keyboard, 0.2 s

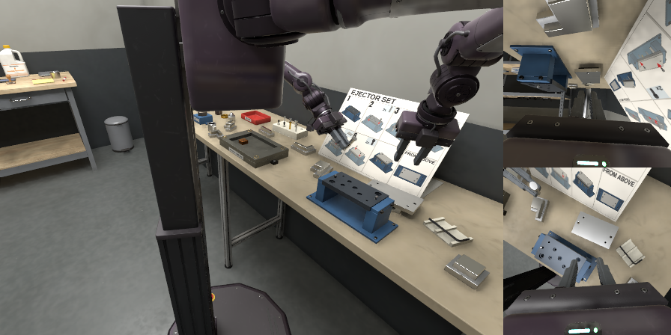R 396 303 587, 3 94 33, 95 8 -31, 36. L 328 380 835, 46 56 -69, 85 -4 53, 11. Base. Camera 510, 0 49 87, 100 -1 0

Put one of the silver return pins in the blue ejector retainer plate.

R> a1 r7 w12 k2 e3 j1 L> d9 r5 s24 k4 l3 x11
